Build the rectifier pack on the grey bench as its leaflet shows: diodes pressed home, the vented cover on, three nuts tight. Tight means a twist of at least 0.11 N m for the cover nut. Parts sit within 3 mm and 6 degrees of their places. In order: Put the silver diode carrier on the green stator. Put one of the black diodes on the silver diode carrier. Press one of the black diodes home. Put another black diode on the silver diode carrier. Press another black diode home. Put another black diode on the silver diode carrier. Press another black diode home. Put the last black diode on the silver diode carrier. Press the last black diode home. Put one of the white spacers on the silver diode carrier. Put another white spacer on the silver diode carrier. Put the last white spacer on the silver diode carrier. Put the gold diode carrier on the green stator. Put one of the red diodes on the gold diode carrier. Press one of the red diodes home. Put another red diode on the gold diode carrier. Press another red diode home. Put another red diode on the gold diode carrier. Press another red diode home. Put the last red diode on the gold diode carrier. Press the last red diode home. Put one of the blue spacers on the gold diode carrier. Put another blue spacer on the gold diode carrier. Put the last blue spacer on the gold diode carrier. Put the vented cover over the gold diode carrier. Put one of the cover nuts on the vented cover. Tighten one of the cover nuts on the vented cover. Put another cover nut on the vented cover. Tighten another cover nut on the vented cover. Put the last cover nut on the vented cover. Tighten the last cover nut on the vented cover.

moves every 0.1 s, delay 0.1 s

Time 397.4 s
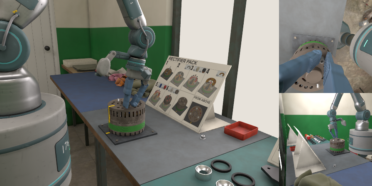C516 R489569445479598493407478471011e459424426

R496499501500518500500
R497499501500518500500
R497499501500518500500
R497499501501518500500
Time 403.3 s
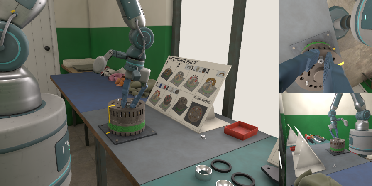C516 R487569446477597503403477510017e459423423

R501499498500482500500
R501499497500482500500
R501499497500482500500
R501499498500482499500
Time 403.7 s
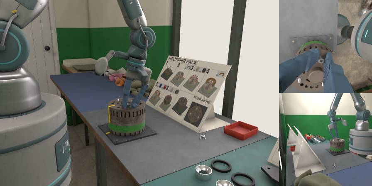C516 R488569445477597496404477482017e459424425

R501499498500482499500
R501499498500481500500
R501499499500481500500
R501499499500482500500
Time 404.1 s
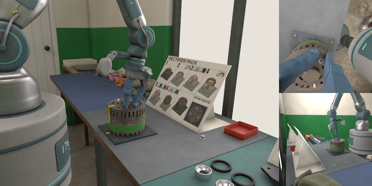C516 R489569445479597491413477457017e459424427

R501499498500482500500
R502499498500482499500
R502499499500482499500
R501499499500484500500
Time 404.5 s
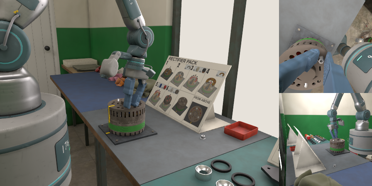C516 R490569444483597485428478435017e458424428

R501499499500487500500
R500499499500492500500
hold
hold
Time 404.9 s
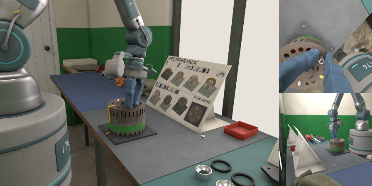C516 R490569445486597482442477422017e457424430

R499499499500500499500
R500499499
R500498500
hold
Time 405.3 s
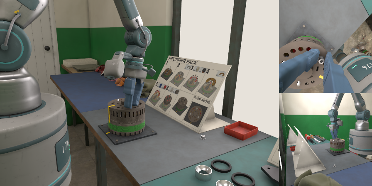C516 R490569444487597482442478422017e457424430

hold
R499499499499500500492
hold
hold
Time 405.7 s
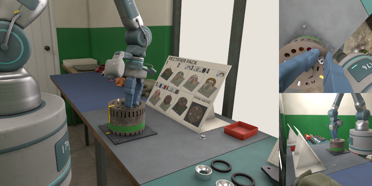C516 R490569445487597482442477422017e457424430

hold
R499499499501500499497
hold
hold
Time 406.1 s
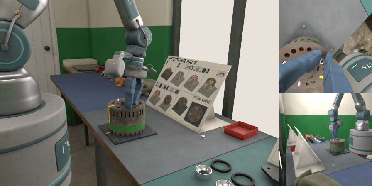C516 R490569445487597482442477422011e457424430

R499499499500504500500
R498499499500509500500
R498499499500514500500
R497499499500517500500
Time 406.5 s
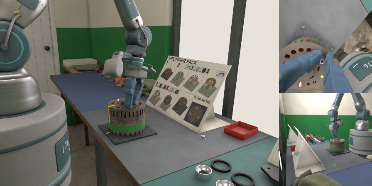C516 R490569445486598483437478425010e457424430

R497499499500518500500
R497499499500518500500
R497499500500519500500
R497499500500519500500
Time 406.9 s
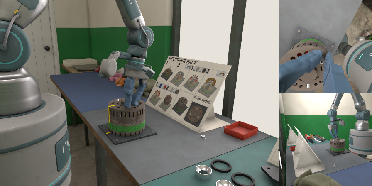C516 R490569445482598487420478444010e458424428

R497499500500518500500
R497499500500518500500
R497499500500519500500
R497499501500519500500
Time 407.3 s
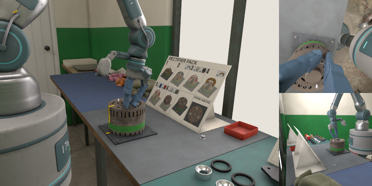C516 R489569445479598492408478468010e459424426

R497499501500518500500
R497499501501518500500
R497499501501518500500
R497499501500518500500
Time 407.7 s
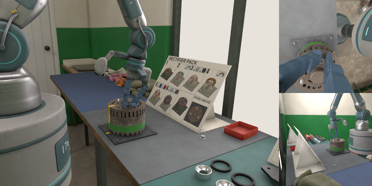C516 R488569445478598499403478495010e459424424

R497499501500518500500
R497499502500519500500
R497499502500519501500
R497499502500518501500
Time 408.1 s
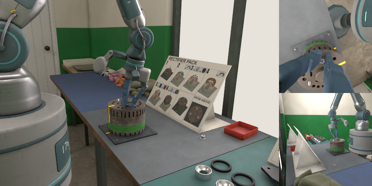C516 R487569446479598505405478522010e458423423

R498500502500518500500
R498500502500518500500
R498500502501518500500
R498500502501518500500
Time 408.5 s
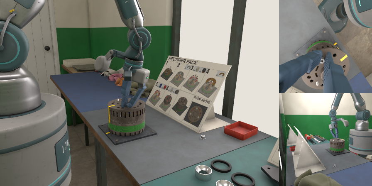C516 R487569447481598510415478547010e458422421

R498500502500519500500
R498500502500519500500
R498500502500518500500
R499500502500518501500
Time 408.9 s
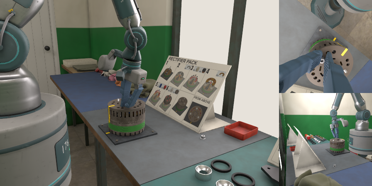C516 R487569447485598516431478569010e456421420

R499500502500518501500
R499500502500518500500
R499500502500515500500
R499500502501511500500
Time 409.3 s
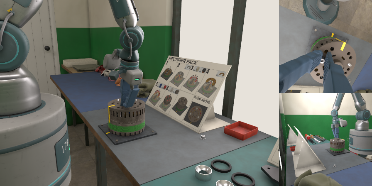C516 R487568448490598519452478585009e455420419

R499500501501505500496
hold
hold
R499501500500500500508
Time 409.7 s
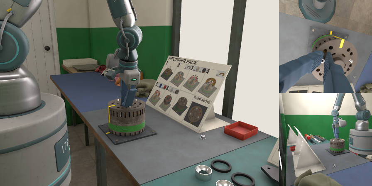C516 R487568449492597521461478589001e454420419

hold
hold
hold
hold
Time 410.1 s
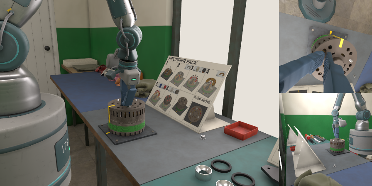C516 R487568449492597521461478590005e454420419

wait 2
R499499498
R499497498500499501500
R499497497
R500496498
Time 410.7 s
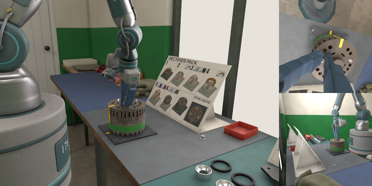C516 R487568449491597521461478589008e454420419

hold
R499497499500500500508
R499499499500496500500
R499499498500491500500
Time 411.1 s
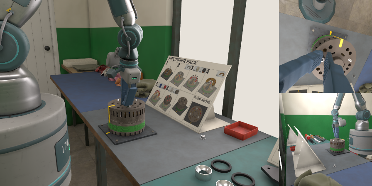C516 R487567448491597521461477589008e454419418

R499499498500486500500
R499498497500483500500
R499499497500482500500
R499499497500481500500
